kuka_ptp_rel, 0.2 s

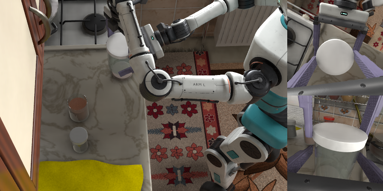R joints 66 -13 -84 66 -160 22 -134, 524 356 1011, 46 85 -26, 88 -47 0, 128. L joints 103 50 -84 79 96 -107 -68, 515 338 1088, 0 0 -100, -99 15 0, 105. Torso joints 381. Camera -156 1067 2478, 30 -39 -87, -75 -66 4

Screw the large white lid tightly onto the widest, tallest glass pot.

R: PTP_REL {A1 0.09, A2 -0.14, A3 -0.05, A4 -0.28, A5 0.16, A6 -0.11, A7 -0.03}
R: GRIP(88.0)
L: PTP_REL {A1 0.19, A2 -0.11, A3 -0.31, A4 -0.07, A5 0.15, A6 0.13, A7 0.03}
L: GRIP(94.8)
